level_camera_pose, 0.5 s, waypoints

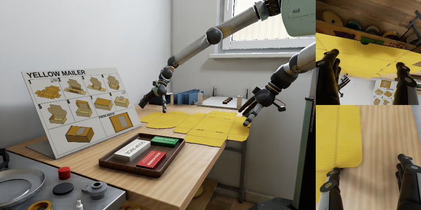R -31 272 1264, -36 81 -46, -89 -15 43, 126, tips 0 -76 145, 23 74 147, 0 74 147, -23 74 147. L 378 246 926, -54 81 23, -32 5 -94, 126, tips 0 76 145, 23 -74 146, 0 -74 147, -23 -74 147. Base. Camera 1138, 0 20 98, 100 1 0
R492568566464581454411485543126t500500500i500500500m500500500r500500500 L595561482446581523468505406126t500500500i500500500m500500500r500500500 B500500500

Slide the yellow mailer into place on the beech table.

R494564571458575449413484547126t500502501 L595564481
